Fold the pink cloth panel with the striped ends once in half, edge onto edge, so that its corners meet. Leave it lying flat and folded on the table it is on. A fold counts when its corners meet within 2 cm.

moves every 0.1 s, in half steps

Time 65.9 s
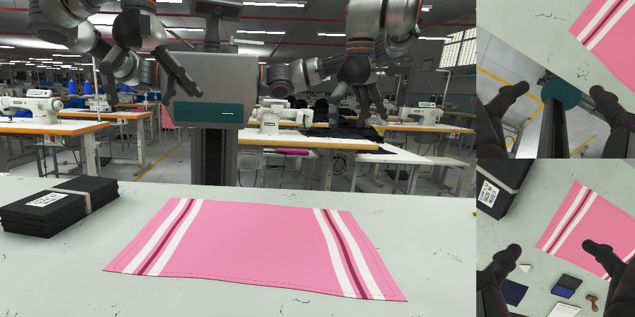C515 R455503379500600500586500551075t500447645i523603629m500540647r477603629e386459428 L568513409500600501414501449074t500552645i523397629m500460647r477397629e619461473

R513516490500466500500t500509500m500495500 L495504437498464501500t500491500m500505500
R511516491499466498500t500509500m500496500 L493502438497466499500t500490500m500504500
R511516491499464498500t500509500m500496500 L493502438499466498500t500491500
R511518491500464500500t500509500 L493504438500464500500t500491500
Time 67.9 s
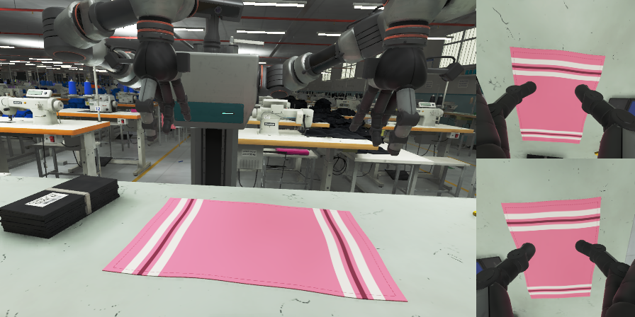C515 R464516372500600500510500599051t500465645i523603629m500533646r477603629e396470423 L563516361500600500490500401049t500534645i523400632m500468647r477400632e591458440

R497552497 L497554497
R495574493e491534495 L494574496
R494586492e488538498 L492586497
R492586492e492542497 L492588497e503546486
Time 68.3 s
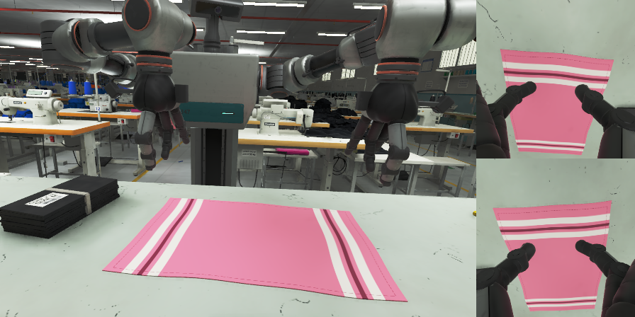C515 R463531371500600501510499599051t500465645i523603629m500533646r477603629e394477422 L562531361500600501490501401049t500534645i523400632m500467647r477400632e591465438

R493586494e492546497 L492586497e501546487
R495586493500502500500e495546498 L491586495500502500500e498542490
R496576495e499542498 L492576497
R496558495e497530499 L495558498
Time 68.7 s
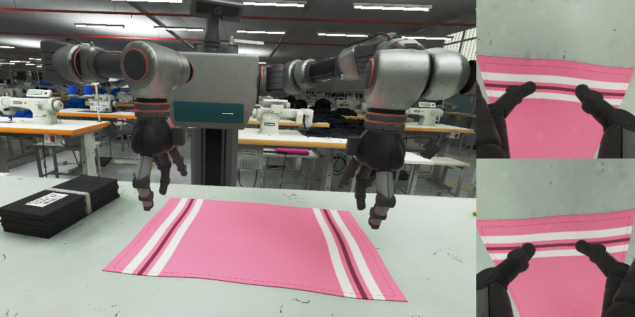C515 R462549369500600501511499599051t500465645i523603629m500533646r477603629e394487421 L561549360500600501489501401049t500534645i523400632m500467647r477400632e591474435

R497544499 L497544499
R500538500 L498536501
R500532500 L500532500
R500528500 L502528499
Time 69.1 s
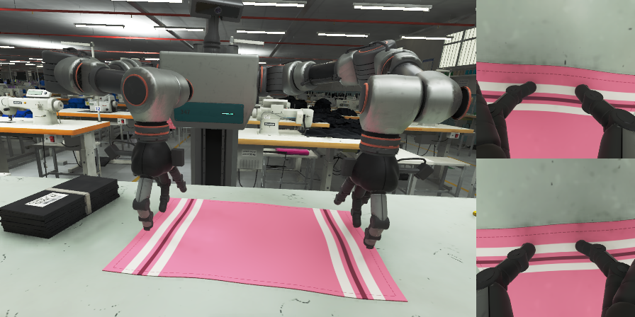C515 R461557369500600501511499599051t500465645i523603629m500533646r477603629e394492421 L560557360500600501489501401049t500534645i523400632m500467647r477400632e590478434

R500524500 L500524500
R500518500 L500518500
R500510500 L500510500
L500510500
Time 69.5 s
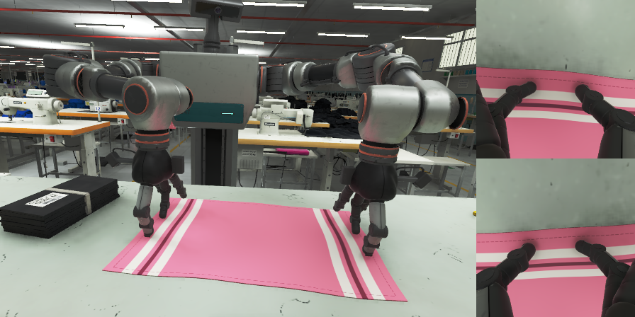C515 R461561369500600500511500599050t500465645i523603629m500533646r477603629e394494421 L560561360500600500489500401049t500534645i523400632m500468646r477400632e590480433

R500510500t500501500
hold
Rm500501501 Li500497497r500497497
Rt500505500m500496501 Lt500496500m500504500
R500508500 L500508500
Lt500495500
R499508498t500505500m500496500 Lm500504500
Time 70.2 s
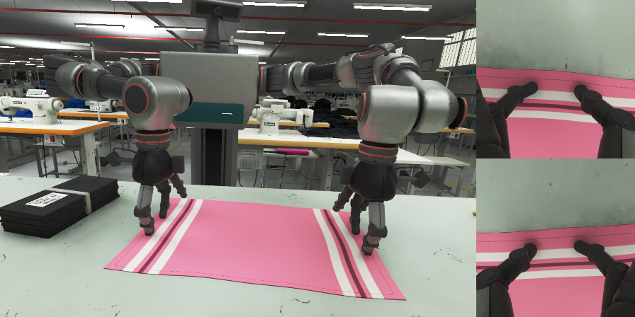C515 R461561369500600500511500599045t500467645i523603629m500531646r477603629e394494421 L560561360500600500489500401044t500532645i523401632m500470646r477401632e590480433

Rt500505500m500495500 Lt500496500m500504500
R499508498500500500500 Lt500496500
Rt500505500m500496500 Lt500496500m500504500
Rt500505500m500496500 Lt500496500m500504500
